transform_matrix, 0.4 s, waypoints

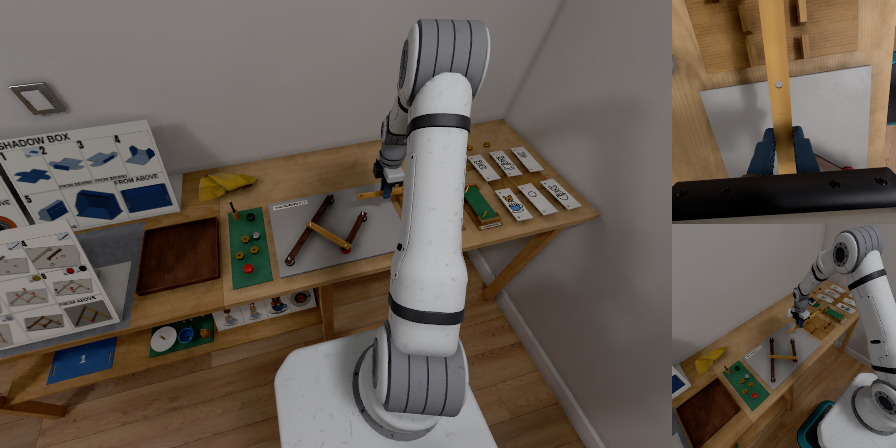R 582 -171 117, 0 0 -100, -100 4 0, 19. Base. Head -14 53. Camera -4 133 803, 58 -15 -80, -24 -97 0
matrix: -0.044 -0.999 -0.002 0.582 -0.999 0.044 -0.001 -0.171 0.002 0.002 -1.000 0.117; gripper: 0.019
base: 0.000 0.000 0.000
head: -0.243 0.925

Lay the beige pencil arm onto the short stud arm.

matrix: -0.470 -0.883 -0.005 0.601 -0.883 0.470 -0.002 -0.113 0.004 0.004 -1.000 0.118; gripper: 0.000
